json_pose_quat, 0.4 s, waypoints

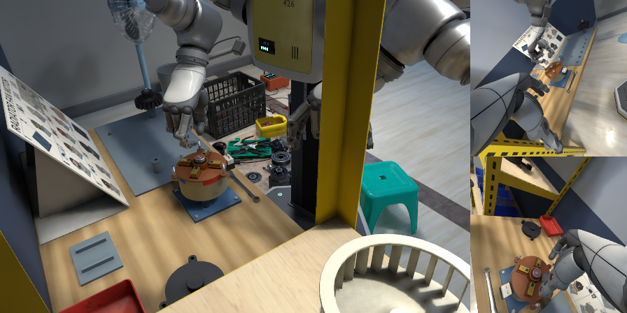R 560 148 151, 1 0 -100, 91 42 1, 19, tips 16 26 122, 17 75 123, 7 47 80, -11 43 71. L 439 390 187, -1 0 -100, -61 79 0, 104, tips 9 10 133, 26 -112 134, 7 -112 135, -11 -43 71. Base. Camera 930 704 553, -53 -63 -56, -72 69 -8
{"right": {"position": [0.560, 0.148, 0.151], "rotation": [0.004, 0.540, 0.841, 0.001], "gripper": 0.019, "thumb": [0.016, 0.026, 0.122], "index": [0.017, 0.075, 0.123], "middle": [0.007, 0.047, 0.080], "ring": [-0.011, 0.043, 0.071]}, "left": {"position": [0.439, 0.390, 0.187], "rotation": [0.002, 0.325, -0.946, -0.001], "gripper": 0.104, "thumb": [0.009, 0.010, 0.133], "index": [0.026, -0.112, 0.134], "middle": [0.007, -0.112, 0.135], "ring": [-0.011, -0.043, 0.071]}, "base": [0.000, 0.000, 0.000]}

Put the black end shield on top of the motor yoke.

{"right": {"position": [0.560, 0.148, 0.153], "rotation": [-0.002, 0.539, 0.843, 0.001], "gripper": 0.021, "thumb": [0.016, 0.024, 0.124], "index": [0.017, 0.079, 0.124], "middle": [0.007, 0.047, 0.081]}, "left": {"gripper": 0.103, "thumb": [0.008, 0.010, 0.133], "middle": [0.007, -0.113, 0.135]}}
